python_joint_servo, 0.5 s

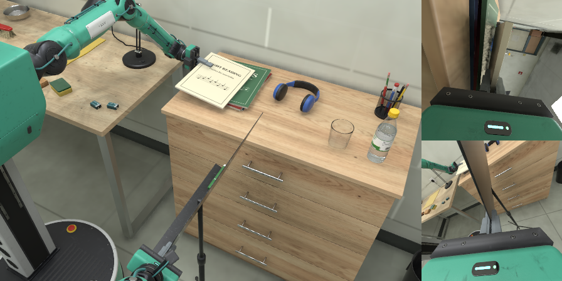R joints 83 26 -92 59 -30 67 -63, 720 -38 151, -17 87 -47, 94 0 -34, 2. L joints 23 95 -99 58 73 77 -52, 338 870 52, 99 -9 -12, 12 -2 99, 8. Torso joints 706. Camera 1061 -453 1015, -35 64 -68, 88 48 0
right.servo_j([1.446, 0.450, -1.597, 1.030, -0.530, 1.170, -1.107])
right.gripper.move(0.002)
left.servo_j([0.403, 1.654, -1.729, 1.019, 1.273, 1.344, -0.908])
left.gripper.move(0.008)
torso.move(0.706)

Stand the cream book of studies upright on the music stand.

right.servo_j([1.445, 0.450, -1.597, 1.032, -0.530, 1.167, -1.105])
right.gripper.move(0.000)
left.servo_j([0.438, 1.795, -1.642, 1.238, 1.206, 1.268, -0.979])
left.gripper.move(0.000)
